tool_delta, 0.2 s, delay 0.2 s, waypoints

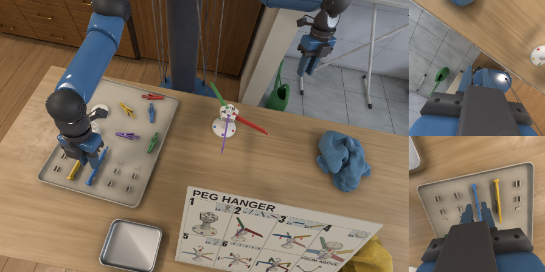R -284 662 229, -6 97 -24, -96 0 26, 22. L 403 564 550, 6 97 -24, -97 0 -24, 24. Camera 1556, 8 89 45, 100 -9 0

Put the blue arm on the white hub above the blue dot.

R502499528500500500500 L500500500500499500500
